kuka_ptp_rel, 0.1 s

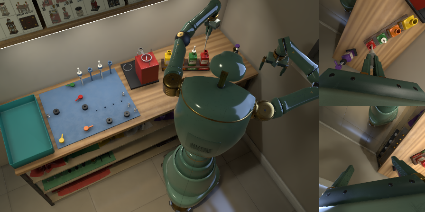R joints 126 57 -95 114 -112 127 -166, 397 -261 1186, 0 0 -100, 0 100 0, 110. L joints 102 12 -69 44 134 -142 64, 615 161 1151, -2 0 -100, 39 92 -1, 9. Torso joints 351. Base. Camera -875 48 2451, 53 15 -83, 32 -95 4

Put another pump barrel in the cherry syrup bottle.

R: PTP_REL {A1 0.00, A2 -0.18, A3 0.05, A4 -0.01, A5 0.03, A6 0.02, A7 0.16}
L: PTP_REL {A1 -0.45, A2 -1.56, A3 0.47, A4 -3.12, A5 -2.98, A6 2.24, A7 -3.27}
L: GRIP(0.0)
SET_base({forward -0.2, left 0.2, turn_left 0.01})
